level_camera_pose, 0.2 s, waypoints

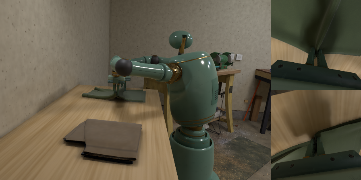R -69 415 1500, 8 99 -11, 100 -9 -2, 8. L -110 377 1266, 0 100 0, 100 0 -6, 10. Base. Camera 1231, 1 27 96, 100 -6 0
R483604625508599489600491498008 L472594567500600500600500494010 B500500500

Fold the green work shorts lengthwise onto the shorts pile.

R483605625509599489600491498006 L472594567500600500600500494007
